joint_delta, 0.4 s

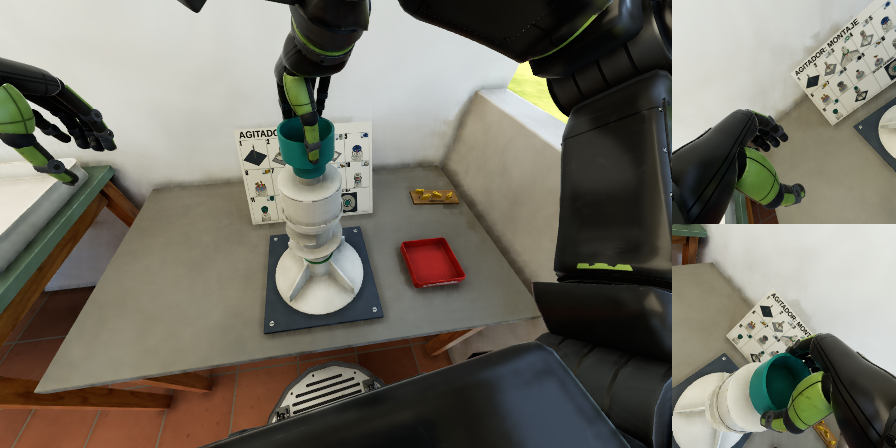R joints 119 31 -76 112 88 -96 72, 409 -50 409, 1 0 -100, 98 17 1, 75, tips 16 5 125, 21 94 126, 3 95 125, -13 91 121, -27 92 108. L joints 126 61 -87 112 95 -88 44, 431 238 412, 0 0 -100, -99 17 0, 60, tips 15 -10 125, 21 -84 126, 4 -84 125, -12 -85 122, -27 -83 111. Torso joints 330. Camera 96 -18 582, 62 -16 -76, -25 -97 0

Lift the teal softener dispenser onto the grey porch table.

R529541516445520450452485t499536494i499484501m500486499r500495500l499501500 L498488501507497502519501t500500500i500500500m500500500r500500500l499497499
